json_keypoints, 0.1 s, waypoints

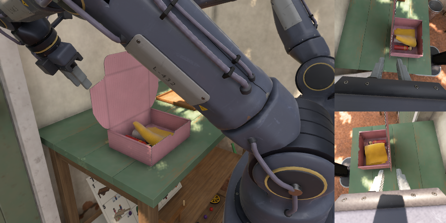R 569 -174 237, 0 57 -82, 100 0 0, 30. L 571 172 235, 0 -57 -82, -100 0 0, 30. Base. Camera 37 538 427, 53 -74 -41, -82 -58 0
{"right": {"points": [569.2, -242.4, 335.6, 544.1, -173.7, 237.3, 593.7, -173.5, 237.3]}, "left": {"points": [571.1, 241.0, 333.5, 546.1, 172.3, 235.1, 596.3, 172.3, 235.1]}, "base": [0.0, 0.0, 0.000]}

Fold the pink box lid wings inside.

{"right": {"points": [568.8, -239.1, 331.0, 548.3, -170.4, 232.5, 589.9, -170.4, 232.7]}, "left": {"points": [571.1, 236.2, 328.9, 549.8, 167.5, 230.5, 591.9, 167.7, 230.3]}, "base": [-0.1, 1.0, 0.000]}
